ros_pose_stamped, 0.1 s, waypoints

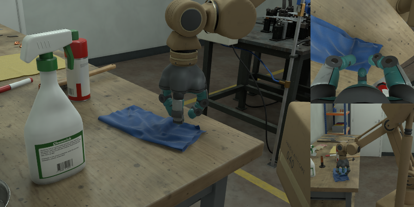R 522 171 957, -2 -1 -100, -77 64 1, 32, tips 0 -27 118, 23 13 117, -23 13 117. Camera 529 867 1273, 7 -92 -39, -100 -9 2
pose: {position: {x: 0.5216, y: 0.1705, z: 0.9566}, orientation: {x: 0.422, y: -0.906, z: 0.001, w: 0.009}}
gripper: {position: 0.0322}
thumb: {thumb_x: 0.0000, thumb_y: -0.0272, thumb_z: 0.1179}
index: {index_x: 0.0228, index_y: 0.0132, index_z: 0.1171}
middle: {middle_x: -0.0225, middle_y: 0.0130, middle_z: 0.1171}

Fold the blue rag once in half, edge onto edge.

pose: {position: {x: 0.5224, y: 0.1696, z: 0.9372}, orientation: {x: 0.422, y: -0.906, z: 0.001, w: 0.009}}
gripper: {position: 0.0387}
thumb: {thumb_x: 0.0000, thumb_y: -0.0300, thumb_z: 0.1193}
index: {index_x: 0.0257, index_y: 0.0147, index_z: 0.1197}
middle: {middle_x: -0.0265, middle_y: 0.0145, middle_z: 0.1197}
